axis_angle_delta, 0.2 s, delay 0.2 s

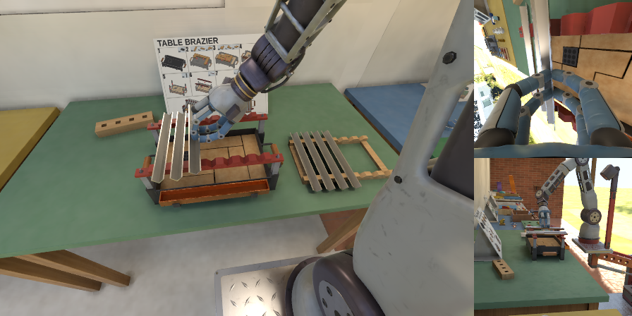R 690 226 173, 0 71 -71, 2 -71 -71, 0, tips 18 -8 145, 18 5 145, -18 5 145, -18 -7 146. Base. Camera 308 180 503, 65 -9 -76, -14 -99 0

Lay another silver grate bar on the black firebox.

position: -0.1 0.3 -0.2; rotation: 0.87 -0.50 -0.06 0.1; thumb: 0.0 1.1 -0.6; index: 0.0 -1.4 -0.7; middle: 0.0 -1.7 -0.8; ring: 0.0 2.0 -1.1
base: 0.0 0.0 0.0
